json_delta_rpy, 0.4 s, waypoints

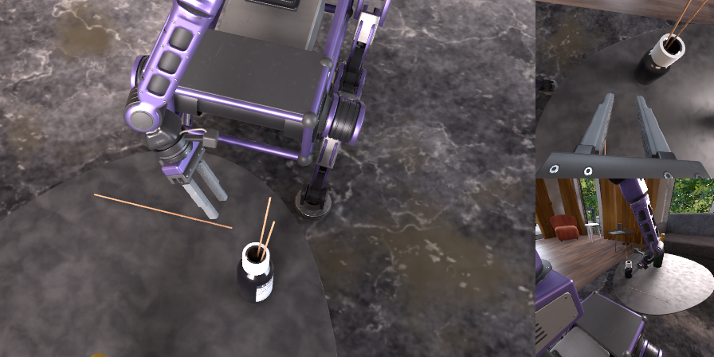R 559 31 536, 16 54 -82, 99 -10 12, 34. Camera 1350 283 1971, -52 -10 -85, -25 97 3

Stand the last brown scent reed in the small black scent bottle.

{"arm": {"position": {"x": -24.1, "y": -29.0, "z": -61.5}, "rotation": {"roll": -25.0, "pitch": 6.5, "yaw": 1.4}}}
